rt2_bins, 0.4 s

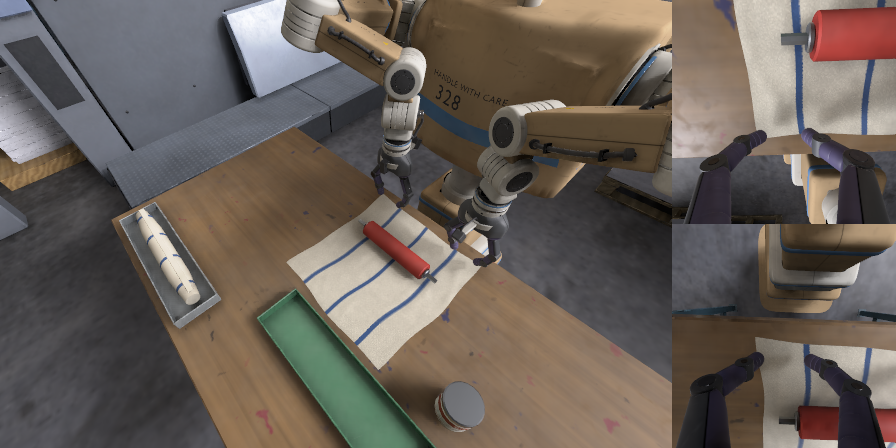R 244 -79 32, 0 0 -100, 0 100 0, 46, tips 0 -31 146, 0 31 147. L 251 149 31, 0 0 -100, 0 -100 0, 40, tips 0 29 146, 0 -28 147. Base. Camera 684 265 596, -38 -51 -77, -75 66 -6

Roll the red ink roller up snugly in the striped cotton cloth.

0 128 129 118 128 128 128 213 128 133 127 128 120 126 129 128 118 128 128 128 174 128 128 128 128 128 128 128 128 128
